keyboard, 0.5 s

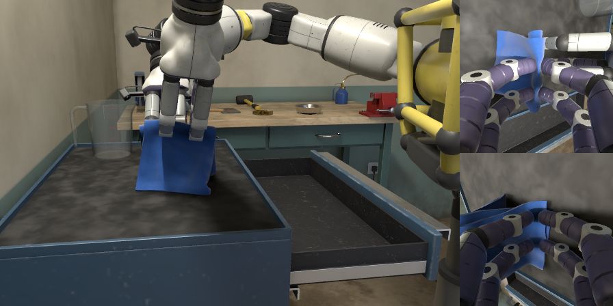R -139 249 918, 7 80 -59, -6 60 80, 6, tips 29 -16 234, 29 16 234, -29 17 234, -29 -17 234. L -99 153 846, -18 88 45, -5 -46 89, 3, tips 29 17 234, 29 -12 231, -29 -14 232, -29 15 233. Camera 1242, 0 24 97, 100 0 0

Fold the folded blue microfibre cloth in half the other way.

R> d16 w43 i1 e10 z6 middle 0 -1 0 L> d4 r1 w36 e10 l1 x3
